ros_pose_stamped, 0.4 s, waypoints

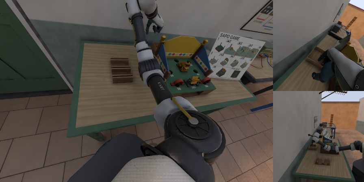R 541 -644 165, 20 -20 -96, -37 -92 11, 29, tips 15 16 125, 15 77 125, 6 43 74, -10 40 66, -21 39 59. Base. Head -46 46. Camera 178 -63 441, 27 -50 -83, -69 -70 20
pose: {position: {x: 0.5411, y: -0.6439, z: 0.1655}, orientation: {x: 0.973, y: -0.180, z: 0.120, w: 0.080}}
gripper: {position: 0.0287}
thumb: {thumb_x: 0.0151, thumb_y: 0.0165, thumb_z: 0.1248}
index: {index_x: 0.0148, index_y: 0.0770, index_z: 0.1253}
middle: {middle_x: 0.0065, middle_y: 0.0433, middle_z: 0.0739}
ring: {ring_x: -0.0097, ring_y: 0.0400, ring_z: 0.0659}
little: {little_x: -0.0211, little_y: 0.0390, little_z: 0.0594}
base: {forward: 0.0000, left: 0.0000, turn_left: 0.000}
head: {pan: -0.800, tilt: 0.801}

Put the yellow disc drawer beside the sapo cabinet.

pose: {position: {x: 0.5395, y: -0.6438, z: 0.1535}, orientation: {x: 0.973, y: -0.181, z: 0.121, w: 0.076}}
thumb: {thumb_x: 0.0152, thumb_y: 0.0165, thumb_z: 0.1248}
index: {index_x: 0.0147, index_y: 0.0776, index_z: 0.1253}
middle: {middle_x: 0.0057, middle_y: 0.0432, middle_z: 0.0737}
ring: {ring_x: -0.0098, ring_y: 0.0400, ring_z: 0.0659}
little: {little_x: -0.0213, little_y: 0.0394, little_z: 0.0590}
base: {forward: 0.0000, left: 0.0001, turn_left: 0.001}
